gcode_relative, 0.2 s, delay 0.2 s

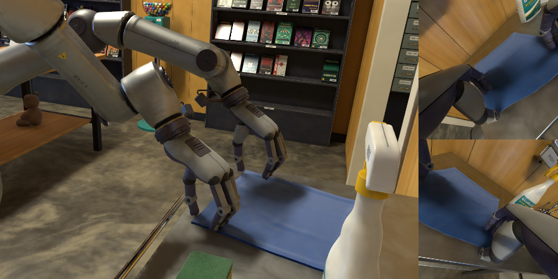R 605 -112 878, 4 -3 -100, 78 -63 5, 44, tips 16 21 137, 25 81 138, 5 82 137, -15 82 134. L 726 55 888, 4 -2 -100, -80 60 -5, 48, tips 17 -17 137, 25 -81 138, 5 -81 138, -15 -82 134. Camera 530 -698 1248, 11 93 -36, 99 -9 6

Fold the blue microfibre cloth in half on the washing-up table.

T1 M100 (thumb) 0.0 0.9 -0.1
T2 G91 G1 X0.8 Y0.5 Z-5.5 A0.0 B0.0 C0.0 S44.2
